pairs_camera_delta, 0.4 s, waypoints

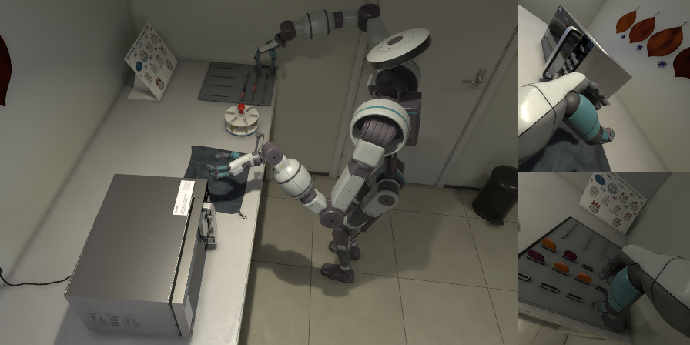R 41 -642 2393, -1 68 73, -98 -16 13, 44, tips 21 26 153, 34 90 155, 9 90 155. L -190 -42 1737, -90 -10 42, 37 -68 64, 56, tips 21 -20 153, 34 -96 154, 9 -96 154. Base. Camera 1439, 2 -68 -73

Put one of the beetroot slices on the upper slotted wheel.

R: position x=+11 y=+5 z=+59 rotation rx=+0.1 ry=-3.3 rz=-3.4 grip=+1 thumb thumb_x=+0 thumb_y=+0 thumb_z=+0 index index_x=+0 index_y=+0 index_z=+0 middle middle_x=+0 middle_y=+0 middle_z=+0 | L: position x=-1 y=+0 z=+0 rotation rx=-0.2 ry=+0.0 rz=-0.1 grip=+1 thumb thumb_x=+0 thumb_y=-1 thumb_z=+0 index index_x=+0 index_y=+0 index_z=+0 middle middle_x=+0 middle_y=-1 middle_z=+0 | base forward=+0 left=+0 turn_left=+0.0
